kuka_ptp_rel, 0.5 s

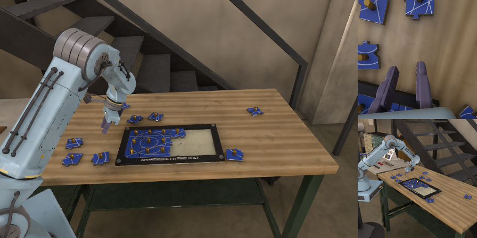R joints -9 44 30 96 -16 76 29, 440 290 67, -50 17 -85, 31 95 0, 30. Torso joints 521. Base. Camera 178 -485 594, 54 63 -56, 75 -66 -3

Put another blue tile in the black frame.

PTP_REL {A1 -12.83, A2 -1.51, A3 3.06, A4 5.28, A5 -7.84, A6 -6.99, A7 1.98}
